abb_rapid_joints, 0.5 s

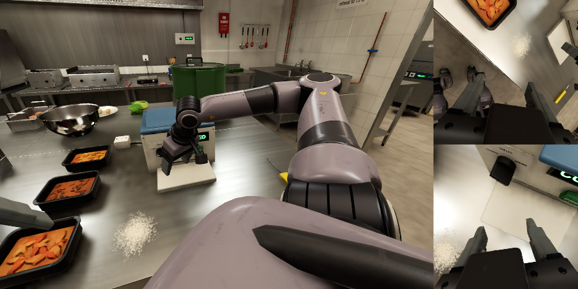R joints -18 104 16 118 -98 65 -132, 429 -428 95, 40 -9 -91, -20 -98 1, 68. L joints 98 12 -73 98 96 -80 81, 386 -72 209, 8 -46 -89, -14 -89 44, 71. Torso joints 380. Camera 101 -80 430, 40 -77 -50, -88 -47 0
T_ROB_R: MoveAbsJ [-18.2,103.6,15.7,117.8,-98.0,64.8,-132.5], vmax, fine, tool0;
T_ROB_R: g_MoveTo 68.0;
T_ROB_L: MoveAbsJ [97.7,12.3,-73.0,98.0,96.5,-79.9,80.9], vmax, fine, tool0;
T_ROB_L: g_MoveTo 71.0;
Set_torso [380.1];

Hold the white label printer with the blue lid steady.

T_ROB_R: MoveAbsJ [-23.4,104.1,14.8,117.3,-104.7,57.7,-127.6], vmax, fine, tool0;
T_ROB_L: MoveAbsJ [94.2,14.2,-72.4,99.3,94.1,-75.0,78.0], vmax, fine, tool0;
T_ROB_L: g_MoveTo 74.0;
